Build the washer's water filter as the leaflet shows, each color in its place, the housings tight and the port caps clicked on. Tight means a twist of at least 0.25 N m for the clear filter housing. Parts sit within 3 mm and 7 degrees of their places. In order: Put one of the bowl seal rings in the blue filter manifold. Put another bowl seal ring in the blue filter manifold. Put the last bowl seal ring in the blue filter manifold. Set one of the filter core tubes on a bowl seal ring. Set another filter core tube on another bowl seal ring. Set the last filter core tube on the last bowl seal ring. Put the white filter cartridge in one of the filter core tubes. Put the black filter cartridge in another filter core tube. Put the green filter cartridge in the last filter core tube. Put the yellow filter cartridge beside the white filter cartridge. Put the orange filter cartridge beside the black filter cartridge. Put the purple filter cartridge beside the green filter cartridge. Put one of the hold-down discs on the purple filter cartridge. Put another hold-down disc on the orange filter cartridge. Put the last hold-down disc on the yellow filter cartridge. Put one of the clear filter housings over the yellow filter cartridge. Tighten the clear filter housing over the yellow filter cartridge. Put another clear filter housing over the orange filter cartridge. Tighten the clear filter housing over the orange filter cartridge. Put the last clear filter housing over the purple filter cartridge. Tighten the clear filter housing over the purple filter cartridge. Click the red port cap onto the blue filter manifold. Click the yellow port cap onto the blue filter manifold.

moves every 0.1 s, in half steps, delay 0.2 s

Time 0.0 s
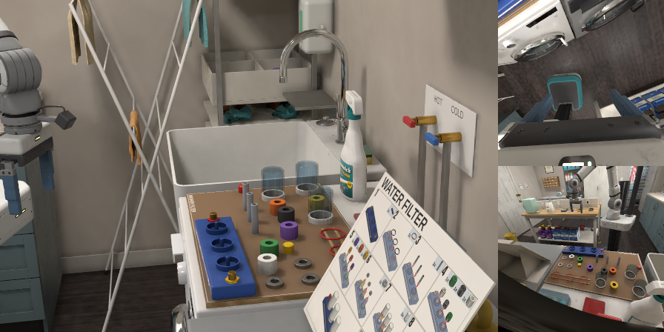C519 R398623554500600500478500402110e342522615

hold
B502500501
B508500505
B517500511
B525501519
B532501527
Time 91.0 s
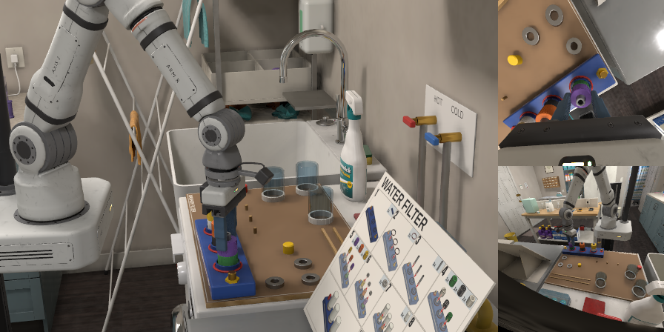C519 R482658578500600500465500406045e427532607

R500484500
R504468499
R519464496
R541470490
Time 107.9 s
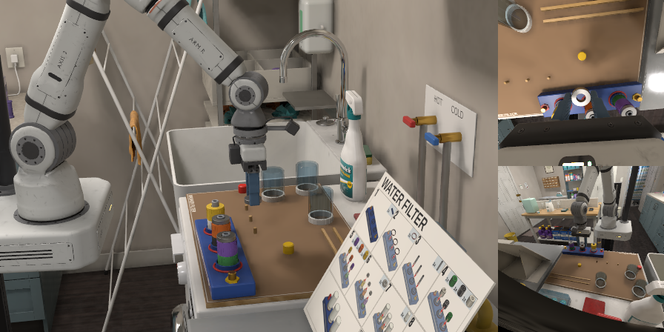C519 R490646611501600499513499401036e419525625

R448520534
R476520516
R493514505
R500508500
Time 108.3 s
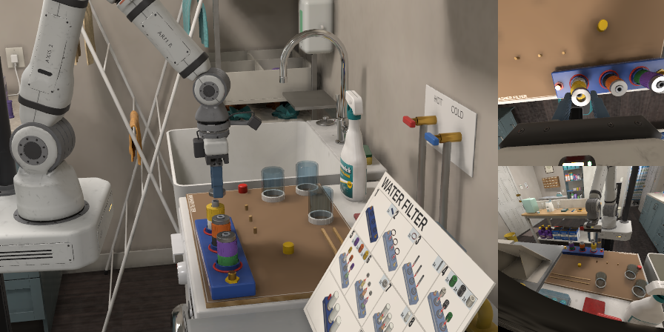C519 R475649621500600500513500401036e412523628

hold
hold
hold
R500500500
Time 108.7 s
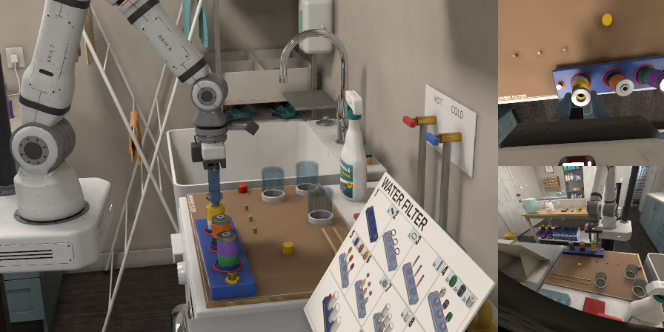C519 R475650621500600500513500401036e413523628

R500506498
R502508498
R502510500
R500508500
R498508500
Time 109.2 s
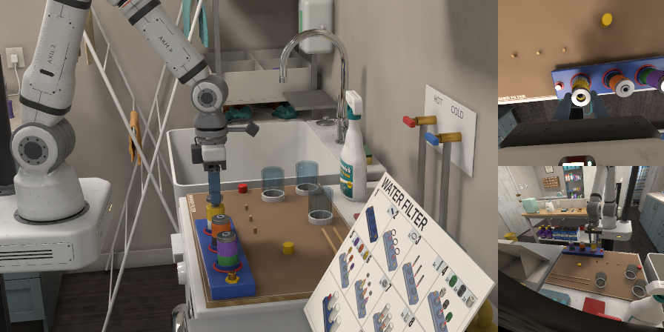C519 R475652621500600500513500401036e414524628

R500508500
R500510500
R500508500
hold
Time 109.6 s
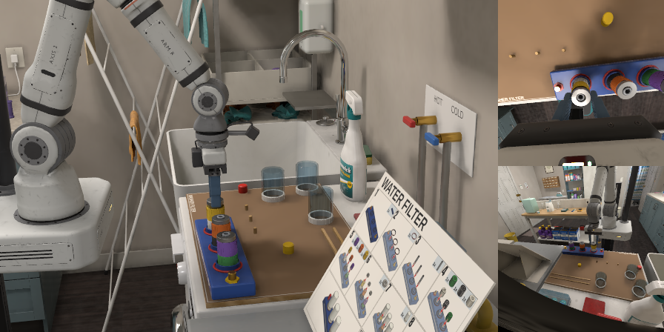C519 R475654621500600500513500401036e416524627

hold
hold
R500500500500500500514
R500500500500500500510
hold
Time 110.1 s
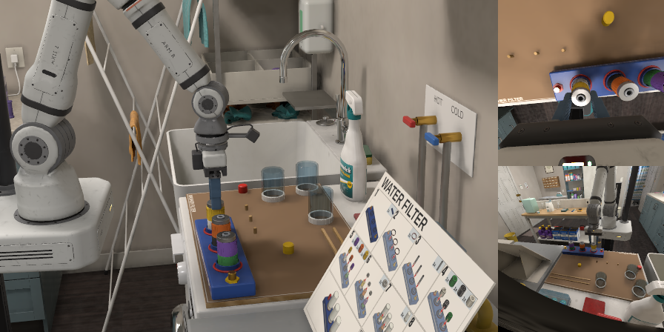C519 R475655621500600500513500401036e416524627

hold
R500488500
R500468500
R500456502
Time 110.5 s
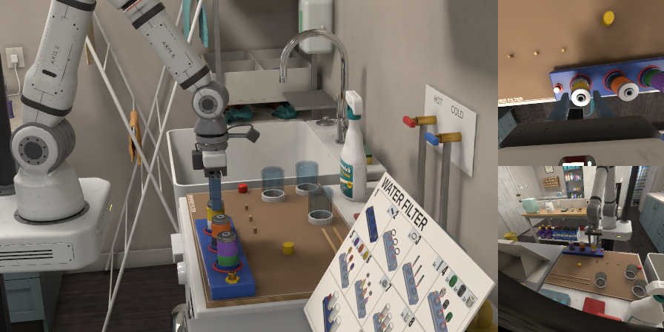C519 R475654621500600500513500401046e416524627

R501454504
R512466523500498500523
R528484553500496500500
R543498582500492500500
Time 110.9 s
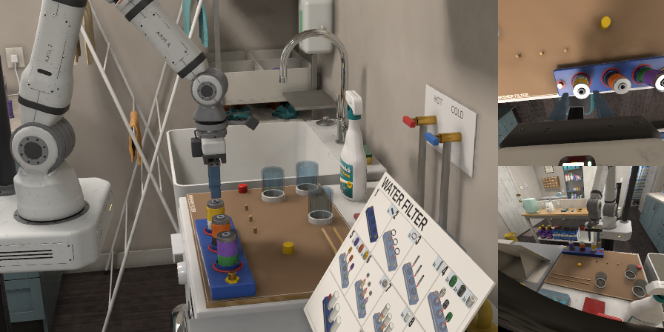C519 R476645622501600500513500401046e409522629

R554500605502488500500
R558500616502484500500
R559500620500480500500
R559502620500478500500
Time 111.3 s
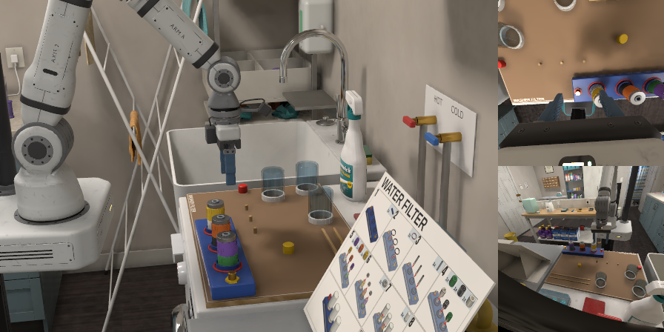C519 R485644640500600500520500402069e418525635

R559502620502478500500
R560514618502482498500
R560536616502486498500
R552548598502490500500
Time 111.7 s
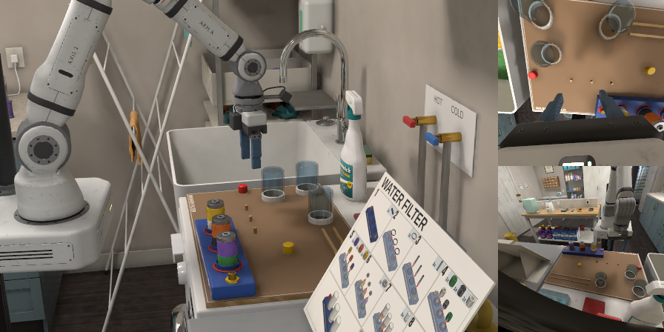C519 R498645666500600499535500406069e429531646

R537544569502492500500
R519528538
R507512516
hold
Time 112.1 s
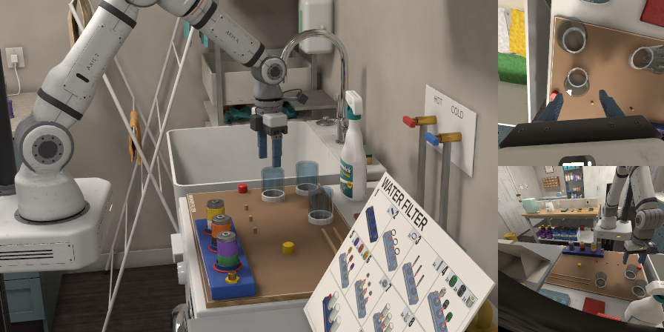C519 R508654685499600500542500409069e440540656

hold
hold
R500520498
R500540498
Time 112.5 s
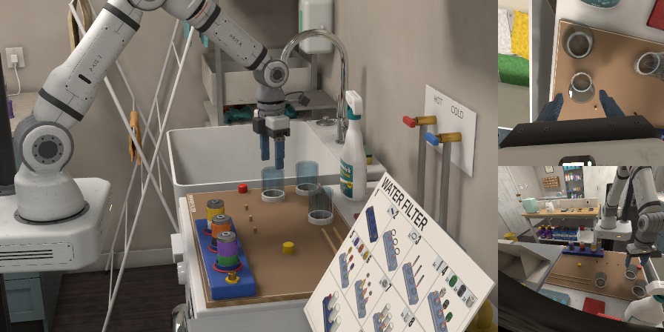C519 R508655686500600500542500409069e440540656

R500550498
R500544500
R498530500
R498516500500500498460
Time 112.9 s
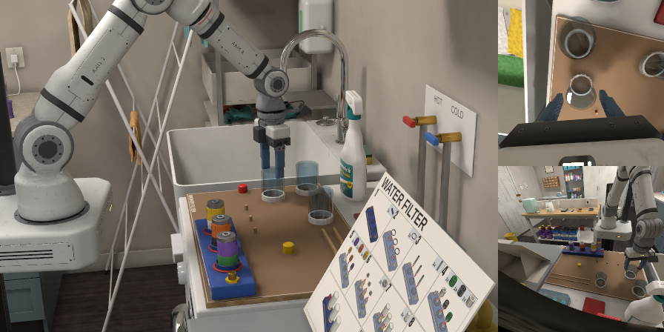C519 R508663685500600500542500409069e444544658

R498506498500500500460
R500502500500500500460
R500500500500500500460
R500500500500500500460
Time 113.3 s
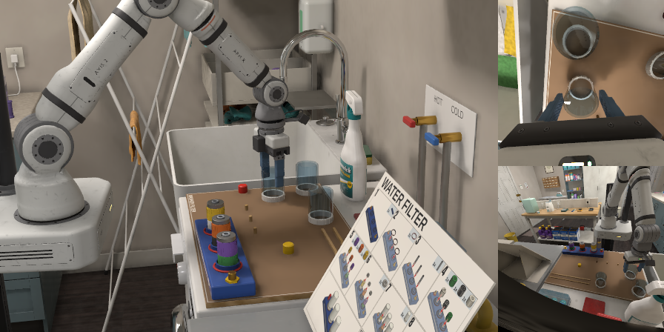C519 R508666685500600500542500409060e445545658

R500500500500500500490
R498498498500498500490
R495480493500490500490
R491458484500478500500
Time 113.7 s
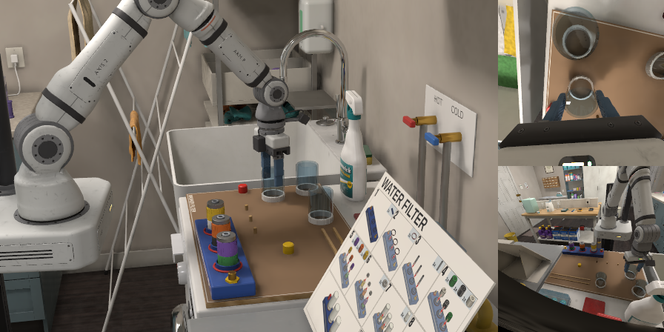C519 R508666685500600500542500409057e445545658

R477428454500448500500
R463408423500414500500
R449398400500396500500
R443402388498390500500
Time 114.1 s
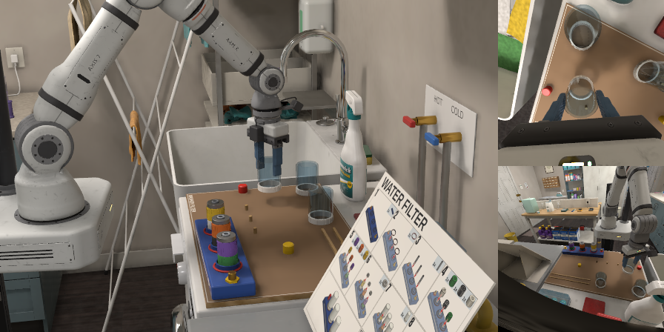C519 R503652676500600501573500432057e435535650

R439424386498388500500
R440450384498390502500
R440476384498392502500
R441494386498392500500
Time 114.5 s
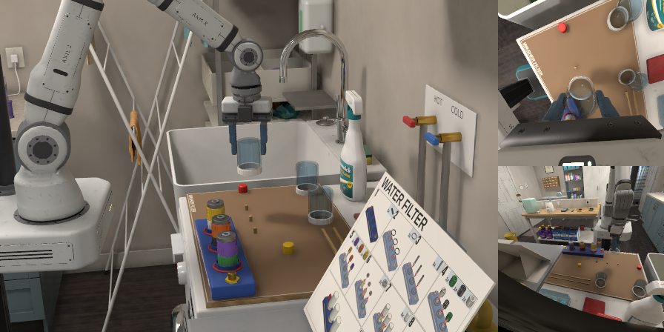C519 R491636651500600501600499508057e416524637

R445502391498392500500
R447504398498394502500
R457510418498410502500
R471518443498432500500
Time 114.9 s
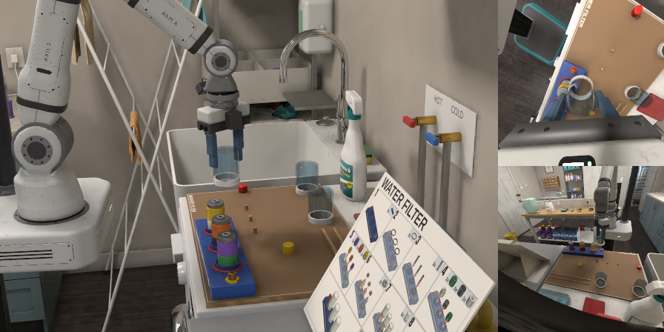C519 R480636628500600501564499577057e405521630

R486520471498460500500
R496516491
R500508498500498500500
R500502500
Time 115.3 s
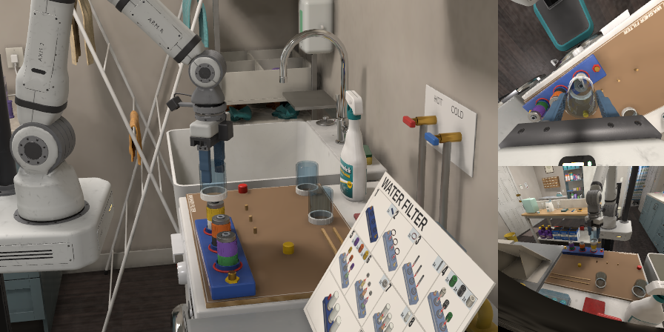C519 R476639620500600500535500594057e404521629

hold
hold
R504526501
R506554501
R505566503
